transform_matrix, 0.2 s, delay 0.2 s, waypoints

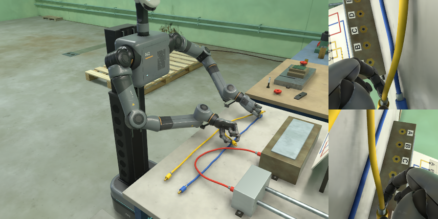R 618 -10 43, 70 -52 -49, 63 78 8, 5, tips 15 30 108, 25 58 110, 6 45 63, -14 42 56. L 615 360 38, 63 59 -51, -71 70 -7, 5, tips 17 -31 108, 25 -58 109, 6 -45 64, -14 -43 56. Base. Camera 974 -1032 795, -54 70 -48, 80 60 -2
right matrix: -0.339 0.626 0.702 0.618 0.365 0.775 -0.516 -0.010 -0.867 0.081 -0.491 0.043; gripper: 0.005; thumb: 0.015 0.030 0.108; index: 0.025 0.058 0.110; middle: 0.006 0.045 0.063; ring: -0.014 0.042 0.056
left matrix: -0.317 -0.713 0.626 0.615 -0.407 0.698 0.589 0.360 -0.857 -0.068 -0.511 0.038; gripper: 0.005; thumb: 0.017 -0.031 0.108; index: 0.025 -0.058 0.109; middle: 0.006 -0.045 0.064; ring: -0.014 -0.043 0.056
base: 0.000 0.000 0.000

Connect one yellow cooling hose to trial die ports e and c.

right matrix: -0.414 0.428 0.804 0.658 0.279 0.900 -0.335 0.000 -0.866 0.086 -0.492 0.045; gripper: 0.000; thumb: 0.019 0.043 0.102; index: 0.024 0.045 0.102; middle: 0.006 0.045 0.064; ring: -0.013 0.042 0.057
left matrix: -0.419 -0.474 0.774 0.658 -0.302 0.877 0.374 0.298 -0.856 -0.077 -0.511 0.043; gripper: 0.000; thumb: 0.020 -0.043 0.102; index: 0.024 -0.045 0.101; middle: 0.006 -0.044 0.064; ring: -0.013 -0.042 0.057
